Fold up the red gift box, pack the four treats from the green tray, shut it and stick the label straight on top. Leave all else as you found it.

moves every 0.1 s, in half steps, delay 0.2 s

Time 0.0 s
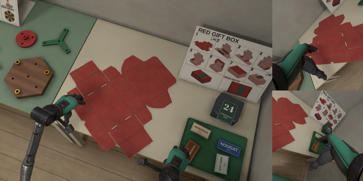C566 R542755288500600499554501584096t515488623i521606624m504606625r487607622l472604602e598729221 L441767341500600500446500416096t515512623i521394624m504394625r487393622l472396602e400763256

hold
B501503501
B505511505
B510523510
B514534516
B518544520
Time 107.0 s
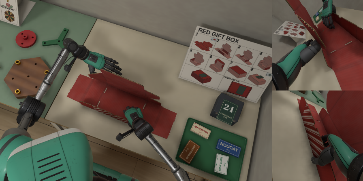C566 R502801342499600503461497592056t516515624i521587625m504584625r488577622l473579609e564763251 L464786403511599504405509529046t542413563i526357597m504346602r483355597l460377585e395767347

L500510535500490500500
L498510532500492500500t500501500
L500508522500494500500
L500504512
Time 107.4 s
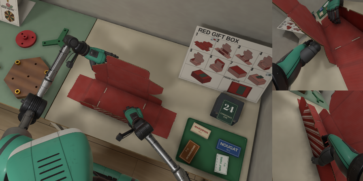C566 R502801342499600503461497592056t516515624i521587625m504584625r488577622l473579609e564763251 L464787410510599504403509521048t539414562i526357597m504346602r483355597l460377585e397764348

hold
hold
hold
hold
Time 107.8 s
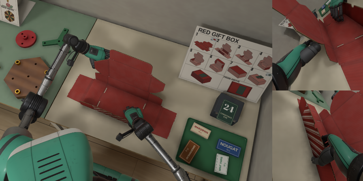C566 R502801342499600503461497592056t516515624i521587625m504584625r488577622l473579609e564763251 L464788412510599505402509520048t540414563i526357597m504346602r483355597l460377585e397764348

hold
L502500500
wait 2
L505496474500508500500
L505492446500518500500
L502494431500522500500
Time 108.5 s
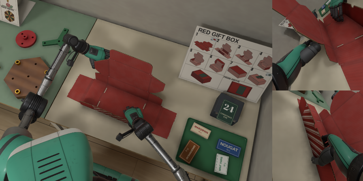C566 R502801342499600503461497592056t516515624i521587625m504584624r488577622l473579609e564763251 L464787410510599505403509521048t540414563i526357597m504346602r483355597l460377585e397765348

L496502432500520500500
L487516437500518502500
L484526442498514502500
L484534451498510502500
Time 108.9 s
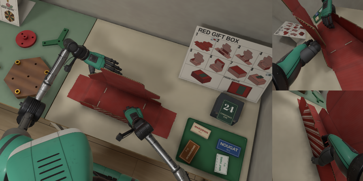C566 R502801342499600503461497592056t516515624i521587625m504584625r488577622l473579609e564763251 L463787396511599504407509535048t540414563i526357597m504346602r483355597l460377585e392771343

L487536461498506500500t500500499
L492526476
Li502500499
Lt500500501i503499498
